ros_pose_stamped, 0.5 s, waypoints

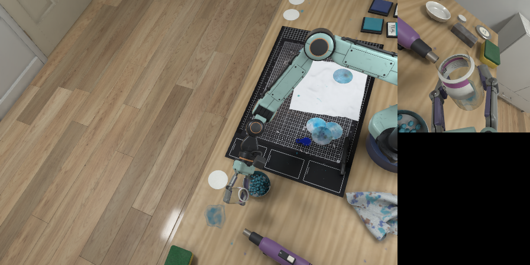R 18 513 97, -68 62 -40, 23 69 68, 42. Camera -234 558 956, 49 -2 -87, -34 -92 -17
pose: {position: {x: 0.0181, y: 0.5132, z: 0.0971}, orientation: {x: 0.042, y: -0.836, z: -0.389, w: 0.385}}
gripper: {position: 0.0417}

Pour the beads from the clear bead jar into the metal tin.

pose: {position: {x: -0.0024, y: 0.5383, z: 0.0662}, orientation: {x: -0.166, y: -0.812, z: -0.188, w: 0.527}}
gripper: {position: 0.0321}
